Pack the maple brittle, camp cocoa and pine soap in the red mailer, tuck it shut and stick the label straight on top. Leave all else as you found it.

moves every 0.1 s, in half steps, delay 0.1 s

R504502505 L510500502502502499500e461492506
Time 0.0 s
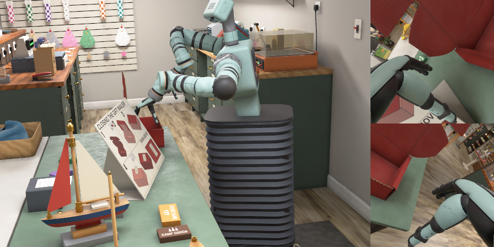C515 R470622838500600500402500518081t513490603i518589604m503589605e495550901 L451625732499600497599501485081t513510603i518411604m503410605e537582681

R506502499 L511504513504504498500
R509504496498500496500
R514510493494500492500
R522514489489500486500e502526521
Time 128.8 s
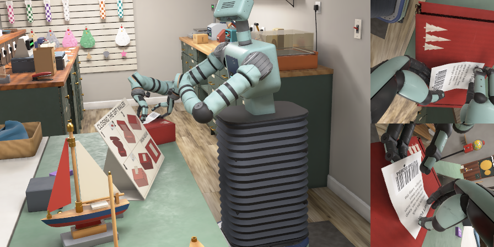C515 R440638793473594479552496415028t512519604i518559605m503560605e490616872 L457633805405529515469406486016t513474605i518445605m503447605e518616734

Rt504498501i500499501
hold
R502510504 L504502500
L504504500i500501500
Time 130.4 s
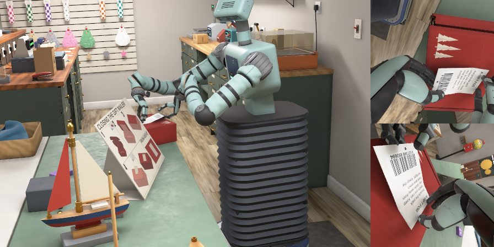C515 R440638794474594479552496415026t515522604i518560605m503560605e490615872 L468634806405528515470406486015t513474605i518447605m503447606e521621734

Rt500494501i499500500 L532564520506506504500i499501500m500500499
Rt500494501 L513570505505506502500m500499500
L495554494504504500500
Rt499493501 L487532491503502501500m500500501
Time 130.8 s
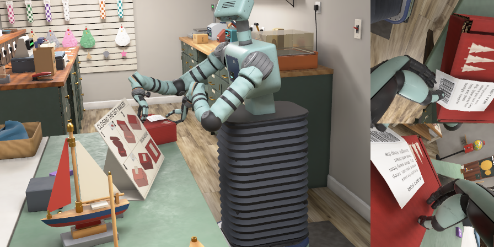C515 R441638794473594479552496415027t514521604i518560605m503560605e491615872 L473644810405526519471406483014t513474605i517448605m503447604e526627733

Li501498501
Lt505498500
Ri501500500 Lt504499500
Rt503496501 Lt505500500
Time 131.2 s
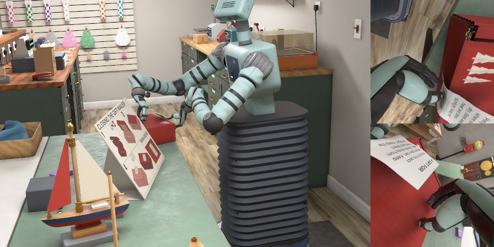C515 R441638793473594479552496415029t512518605i517559605m503560605e491616872 L471648809405525520472406482015t510474604i518447606m503447605e528627731

hold
Rt503497501
Ri500501500 Lt505501501
hold
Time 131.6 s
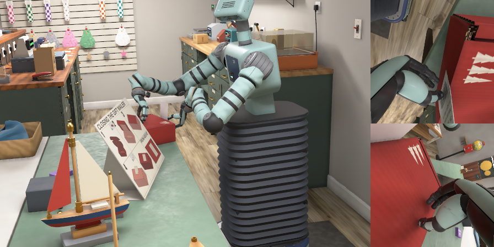C515 R441638793473594478552496415029t512518605i518559605m503560605e491616872 L471648809405525520472406482014t511473604i518447606m503447605e528627731

Lt505502501
Rt504497500 Lt506502501
hold
Lt506503501
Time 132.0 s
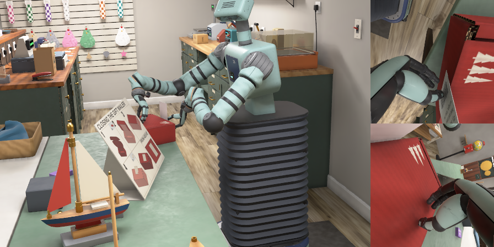C515 R441638794473594479553496415029t511519605i518560605m503560605e491616872 L471648809405525521472406482014t512473604i518447606m503447605e528627731

Rt505497501
hold
Rt505498501
R501508502t505496501i501502501m500502500
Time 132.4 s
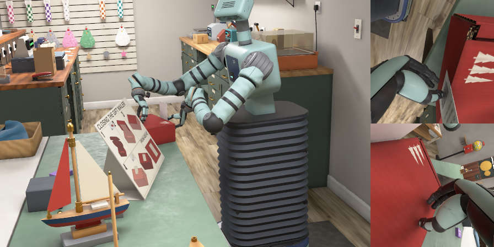C515 R441638794473594478553496415029t511518605i518560605m503560605e491616872 L472648809405525521472406482014t512473605i518447606m503447605e528627731

R500482500t506494500i501504500m500503500 Lt506504500
R500446500499502498500
R507430505497510495500t500498500i500502500
R517436512496520487500t497502500i499500500 Lt500501500
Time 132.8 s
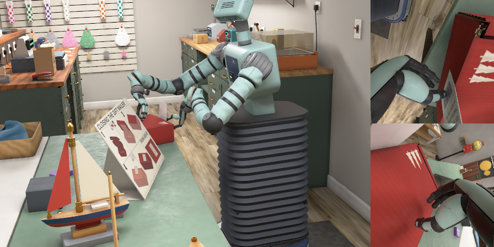C515 R440633793474594479552495415036t517514605i518563605m503562605e489613872 L471648809405525520471406482016t517476605i518447606m503447605e528627731

R519452515496528482500t496503500
R517470516496530482500e495494494 Lt497499500
R517480516495530480500 Lt496498500
R518484514497530479500
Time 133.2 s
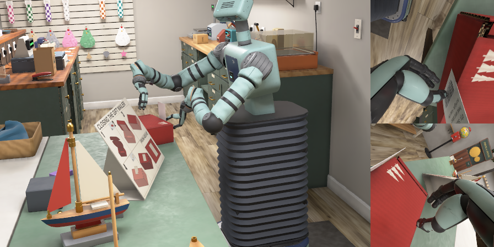C515 R444622797482596480531487406034t513516605i518563605m503563605e488611879 L471648809405525520471406482017t516476605i518447606m503447605e528627731

R516482514497530479500 L504502500
R516482514495530480500
R516482514495530480500
R517482516497530479500
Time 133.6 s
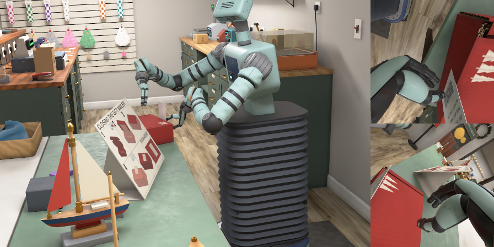C515 R446619799491598481509482402034t513516605i518563605m503563605e489611884 L471648808405525520471406482015t513475604i518447606m503447605e528627731

R517482516498530481500
R519482515496530482500
R519484515495530480500
R518484514495532480500
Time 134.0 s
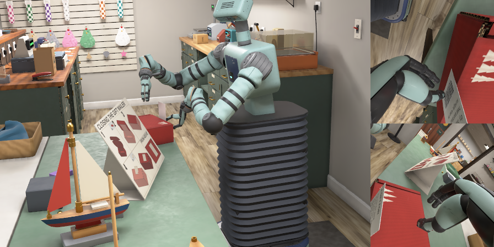C515 R450615803501598479484479403034t513516605i518563605m503563605e490610890 L471648809405525520471406482015t513475604i518447606m503447605e528627731

R520486513497530479500e500500496
R521490512497530479500
R523496511495530480500
R525500510496530482500
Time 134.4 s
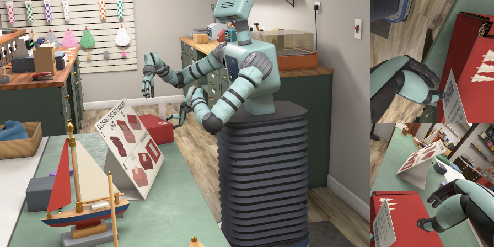C515 R453611806511596474459481411034t513516605i518563605m503563605e492609895 L471648809405525520471406482015t513475604i518447606m503447605e528627731

R525502510498530481500
R525502510497530479500
R525502510495530480500
R527504509495530480500
